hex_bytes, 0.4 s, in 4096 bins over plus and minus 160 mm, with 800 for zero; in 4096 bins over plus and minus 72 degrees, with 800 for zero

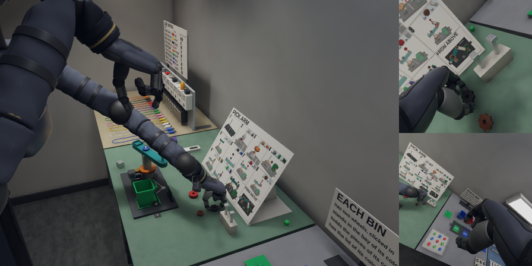R -111 231 560, 0 100 0, 93 0 37, 23, tips 14 21 124, 15 74 125, 6 43 74, -10 40 66, -21 39 59. L 68 773 875, 0 100 0, -98 0 -19, 16, tips 15 -23 124, 15 -64 125, 7 -44 69, -10 -40 61, -20 -39 55. Base. Camera 788, 1 47 88, 100 -1 0

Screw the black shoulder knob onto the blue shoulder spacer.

800800800800800800C228008008008008008008008008008008008008008008007FF7FE7D7800800800FDA8008008008008008008017FF7E28027FC7D77F87F27E4800800800
